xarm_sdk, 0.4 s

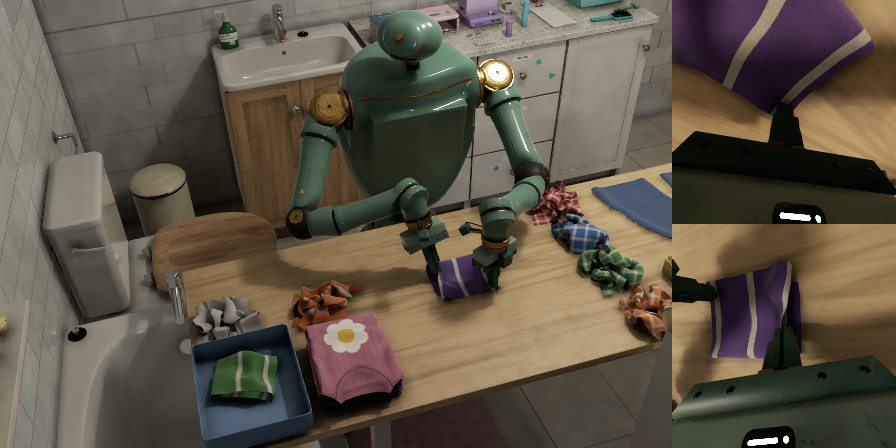R 484 -74 33, 33 21 -92, 8 -98 -20, 2. L 564 50 17, 3 1 -100, -38 92 0, 0. Base. Camera 1736 -584 1243, -77 16 -62, 26 96 -7
right.set_servo_cartesian([484.0, -74.2, 33.0, -167.7, -19.7, 0.3])
right.set_gripper_position(16)
left.set_servo_cartesian([564.4, 49.7, 16.7, -179.8, 2.1, -157.4])
left.set_gripper_position(0)
base.move(0.0, 0.0, 0.0)

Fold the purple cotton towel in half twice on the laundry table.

right.set_servo_cartesian([483.8, -73.8, 35.0, -167.8, -19.7, 0.3])
right.set_gripper_position(35)
left.set_servo_cartesian([564.0, 50.0, 13.8, -180.0, 2.0, -157.4])
left.set_gripper_position(15)
base.move(-0.1, 0.0, 0.0)
